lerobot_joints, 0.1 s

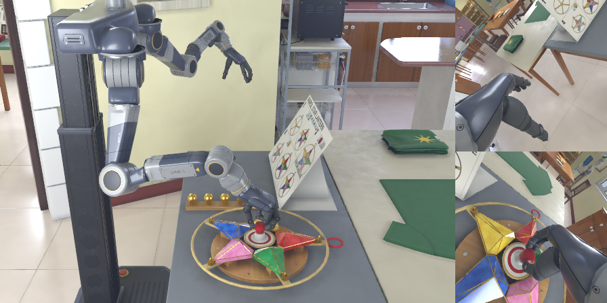R joints 87 22 -67 96 31 -68 -15, 463 -373 874, 1 0 -100, 100 -2 1, 25, tips 14 27 124, 24 68 125, 7 66 124, -10 42 56, -22 41 51. L joints 63 62 1 43 37 -101 -80, 419 631 1000, 0 0 -100, -90 43 0, 96, tips 15 12 123, 21 -106 124, 4 -106 125, -13 -107 122, -28 -104 102. Torso joints 650. Base. Camera 353 -1539 1650, 1 90 -43, 100 -1 1
{"right_j1.pos": 86.6, "right_j2.pos": 22.4, "right_j3.pos": -67.5, "right_j4.pos": 95.9, "right_j5.pos": 31.0, "right_j6.pos": -67.6, "right_j7.pos": -15.2, "right_grip.pos": 26, "right_thumb_x.pos": 14.0, "right_thumb_y.pos": 26.8, "right_thumb_z.pos": 123.9, "right_index_x.pos": 23.7, "right_index_y.pos": 67.5, "right_index_z.pos": 125.3, "right_middle_x.pos": 6.5, "right_middle_y.pos": 66.3, "right_middle_z.pos": 124.4, "right_ring_x.pos": -10.2, "right_ring_y.pos": 42.1, "right_ring_z.pos": 56.2, "right_little_x.pos": -21.8, "right_little_y.pos": 41.4, "right_little_z.pos": 51.2, "left_j1.pos": 63.0, "left_j2.pos": 62.1, "left_j3.pos": 0.9, "left_j4.pos": 42.7, "left_j5.pos": 36.9, "left_j6.pos": -101.4, "left_j7.pos": -80.3, "left_grip.pos": 100, "left_thumb_x.pos": 15.1, "left_thumb_y.pos": 12.0, "left_thumb_z.pos": 123.1, "left_index_x.pos": 21.1, "left_index_y.pos": -105.7, "left_index_z.pos": 124.2, "left_middle_x.pos": 4.0, "left_middle_y.pos": -106.2, "left_middle_z.pos": 125.3, "left_ring_x.pos": -12.5, "left_ring_y.pos": -106.9, "left_ring_z.pos": 121.5, "left_little_x.pos": -28.1, "left_little_y.pos": -104.4, "left_little_z.pos": 102.2, "t1.pos": 650.0, "forward.pos": 0.0, "left.pos": 0.0, "turn_left.pos": 0.0}

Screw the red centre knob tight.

{"right_j1.pos": 80.9, "right_j2.pos": 15.3, "right_j3.pos": -66.7, "right_j4.pos": 100.3, "right_j5.pos": 4.0, "right_j6.pos": -69.4, "right_j7.pos": 16.7, "right_grip.pos": 10, "right_thumb_x.pos": 18.0, "right_thumb_y.pos": 50.0, "right_thumb_z.pos": 116.2, "right_index_x.pos": 21.9, "right_index_y.pos": 55.4, "right_index_z.pos": 122.0, "right_middle_x.pos": 6.1, "right_middle_y.pos": 56.1, "right_middle_z.pos": 120.5, "right_ring_x.pos": -10.5, "right_ring_y.pos": 42.1, "right_ring_z.pos": 55.9, "right_little_x.pos": -21.3, "right_little_y.pos": 41.2, "right_little_z.pos": 51.4, "left_j1.pos": 62.9, "left_j2.pos": 62.1, "left_j3.pos": 0.9, "left_j4.pos": 42.6, "left_j5.pos": 36.9, "left_j6.pos": -101.4, "left_j7.pos": -80.3, "left_grip.pos": 100, "left_thumb_x.pos": 15.0, "left_thumb_y.pos": 12.0, "left_thumb_z.pos": 123.1, "left_index_x.pos": 21.1, "left_index_y.pos": -105.7, "left_index_z.pos": 124.2, "left_middle_x.pos": 4.0, "left_middle_y.pos": -106.2, "left_middle_z.pos": 125.3, "left_ring_x.pos": -12.6, "left_ring_y.pos": -106.9, "left_ring_z.pos": 121.5, "left_little_x.pos": -28.2, "left_little_y.pos": -104.4, "left_little_z.pos": 102.2, "t1.pos": 649.9, "forward.pos": 0.0, "left.pos": 0.0, "turn_left.pos": 0.0}
